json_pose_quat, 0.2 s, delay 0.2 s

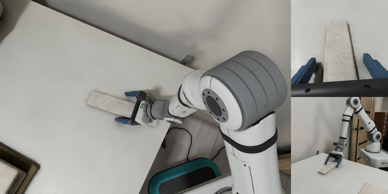R 520 219 15, 49 66 -57, 80 -60 0, 97. Camera 250 231 807, 33 -12 -94, -32 -95 1
{"arm": {"position": [0.520, 0.219, 0.015], "rotation": [0.210, -0.793, -0.397, -0.412], "gripper": 0.097}}

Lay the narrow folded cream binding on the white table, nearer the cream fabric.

{"arm": {"position": [0.520, 0.219, 0.016], "gripper": 0.081}}
